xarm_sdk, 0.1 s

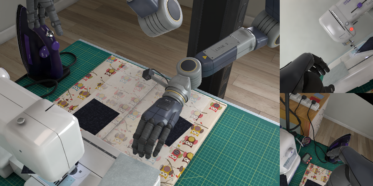R 430 -239 320, 24 18 -95, -10 -97 -21, 96, tips 15 -12 123, 21 106 124, 4 106 125, -13 107 122, -28 104 102. L 467 76 106, 64 5 -76, -76 -5 -65, 33, tips 15 -23 124, 21 -70 125, 4 -71 125, -12 -72 122, -27 -73 109. Camera 824 324 711, -59 -42 -69, -57 82 -1
right.set_servo_cartesian([429.5, -239.4, 319.8, -167.7, -12.2, -8.6])
right.set_gripper_position(850)
right.move_thumb(14.9, -11.9, 123.1)
right.move_index(21.1, 105.6, 124.2)
right.move_middle(3.9, 106.2, 125.3)
right.move_ring(-12.6, 106.7, 121.6)
right.move_little(-28.1, 104.3, 102.2)
left.set_servo_cartesian([467.1, 76.1, 106.3, -139.8, 0.2, -86.2])
left.set_gripper_position(290)
left.move_thumb(14.9, -22.9, 124.2)
left.move_index(20.9, -70.5, 125.2)
left.move_middle(4.1, -70.9, 125.1)
left.move_ring(-12.4, -71.7, 121.6)
left.move_little(-27.3, -73.0, 109.4)

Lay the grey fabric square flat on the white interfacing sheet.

right.set_servo_cartesian([429.5, -239.5, 319.7, -167.7, -12.2, -8.6])
left.set_servo_cartesian([475.3, 77.7, 92.8, -139.8, 0.2, -86.2])
left.set_gripper_position(289)
left.move_thumb(15.2, -23.2, 124.3)
left.move_index(20.9, -70.9, 125.3)
left.move_middle(4.1, -70.6, 125.1)
left.move_ring(-12.5, -71.9, 121.7)
